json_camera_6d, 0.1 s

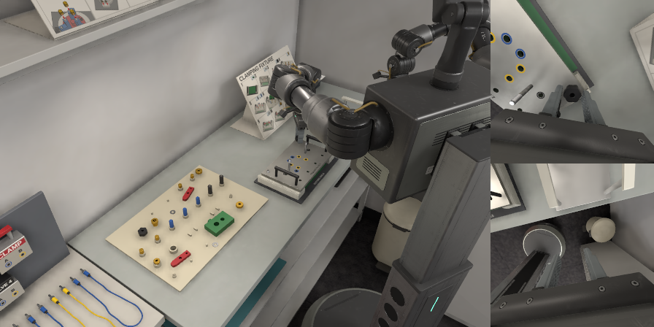R 564 -199 1577, 0 78 63, 57 -52 64, 44. L 225 -110 1672, 0 77 63, -10 -63 77, 37. Base. Camera 1043, 0 -78 -63
{"right": {"position": [0.564, -0.199, 1.577], "rotation": [-0.821, -0.359, 0.444, 0.571, -0.520, 0.635], "gripper": 0.044}, "left": {"position": [0.225, -0.110, 1.672], "rotation": [-0.995, 0.061, -0.077, -0.099, -0.630, 0.770], "gripper": 0.037}, "base": [0.000, 0.000, 0.000]}

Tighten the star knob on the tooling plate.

{"right": {"position": [0.564, -0.199, 1.577], "rotation": [-0.821, -0.359, 0.444, 0.571, -0.520, 0.635], "gripper": 0.044}, "left": {"position": [0.226, -0.111, 1.671], "rotation": [-0.928, 0.235, -0.289, -0.372, -0.587, 0.719], "gripper": 0.023}, "base": [0.000, 0.000, 0.000]}
